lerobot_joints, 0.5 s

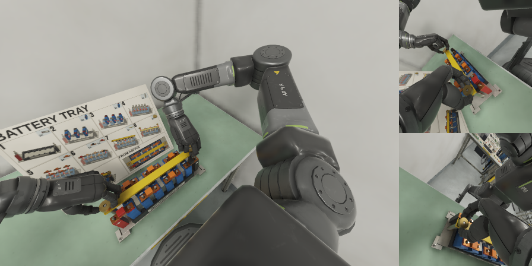R joints 111 51 -113 111 129 -97 -121, 315 -236 121, 0 0 -100, -100 7 0, 23, tips 15 28 124, 24 66 125, 7 66 125, -10 40 61, -21 39 56. L joints 103 46 -101 125 111 -50 -30, 315 58 123, 0 0 -100, 19 98 0, 23, tips 16 -27 124, 24 -65 126, 6 -65 124, -9 -40 62, -21 -40 57. Torso joints 262. Base. Head -42 45. Camera 85 -54 530, 48 -47 -74, -67 -74 4
{"right_j1.pos": 111.2, "right_j2.pos": 51.1, "right_j3.pos": -112.7, "right_j4.pos": 111.1, "right_j5.pos": 129.0, "right_j6.pos": -96.6, "right_j7.pos": -120.8, "right_grip.pos": 24, "right_thumb_x.pos": 14.5, "right_thumb_y.pos": 27.6, "right_thumb_z.pos": 124.0, "right_index_x.pos": 24.2, "right_index_y.pos": 65.5, "right_index_z.pos": 125.3, "right_middle_x.pos": 6.6, "right_middle_y.pos": 66.2, "right_middle_z.pos": 125.1, "right_ring_x.pos": -9.7, "right_ring_y.pos": 40.1, "right_ring_z.pos": 61.2, "right_little_x.pos": -20.8, "right_little_y.pos": 39.0, "right_little_z.pos": 55.5, "left_j1.pos": 103.0, "left_j2.pos": 46.3, "left_j3.pos": -100.9, "left_j4.pos": 125.1, "left_j5.pos": 110.8, "left_j6.pos": -49.6, "left_j7.pos": -30.5, "left_grip.pos": 24, "left_thumb_x.pos": 15.9, "left_thumb_y.pos": -26.9, "left_thumb_z.pos": 124.2, "left_index_x.pos": 24.1, "left_index_y.pos": -64.7, "left_index_z.pos": 125.5, "left_middle_x.pos": 6.4, "left_middle_y.pos": -65.2, "left_middle_z.pos": 124.4, "left_ring_x.pos": -9.4, "left_ring_y.pos": -39.8, "left_ring_z.pos": 62.5, "left_little_x.pos": -20.8, "left_little_y.pos": -39.6, "left_little_z.pos": 56.6, "t1.pos": 262.4, "forward.pos": 0.0, "left.pos": 0.0, "turn_left.pos": 0.0, "pan.pos": -41.9, "tilt.pos": 45.1}

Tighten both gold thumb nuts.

{"right_j1.pos": 113.8, "right_j2.pos": 70.8, "right_j3.pos": -114.6, "right_j4.pos": 118.6, "right_j5.pos": 129.2, "right_j6.pos": -71.0, "right_j7.pos": -77.8, "right_grip.pos": 9, "right_thumb_x.pos": 16.9, "right_thumb_y.pos": 37.3, "right_thumb_z.pos": 121.8, "right_index_x.pos": 22.9, "right_index_y.pos": 61.7, "right_index_z.pos": 124.6, "right_middle_x.pos": 5.6, "right_middle_y.pos": 60.8, "right_middle_z.pos": 123.1, "right_ring_x.pos": -9.7, "right_ring_y.pos": 41.0, "right_ring_z.pos": 57.3, "right_little_x.pos": -21.0, "right_little_y.pos": 39.9, "right_little_z.pos": 52.5, "left_j1.pos": 95.0, "left_j2.pos": 30.5, "left_j3.pos": -92.4, "left_j4.pos": 106.0, "left_j5.pos": 127.4, "left_j6.pos": -83.6, "left_j7.pos": -84.8, "left_grip.pos": 8, "left_thumb_x.pos": 15.0, "left_thumb_y.pos": -38.0, "left_thumb_z.pos": 122.1, "left_index_x.pos": 23.1, "left_index_y.pos": -56.7, "left_index_z.pos": 123.5, "left_middle_x.pos": 6.3, "left_middle_y.pos": -61.2, "left_middle_z.pos": 123.3, "left_ring_x.pos": -9.4, "left_ring_y.pos": -39.8, "left_ring_z.pos": 58.6, "left_little_x.pos": -21.1, "left_little_y.pos": -40.6, "left_little_z.pos": 53.4, "t1.pos": 264.5, "forward.pos": 0.1, "left.pos": 0.0, "turn_left.pos": 0.0, "pan.pos": -41.8, "tilt.pos": 45.1}
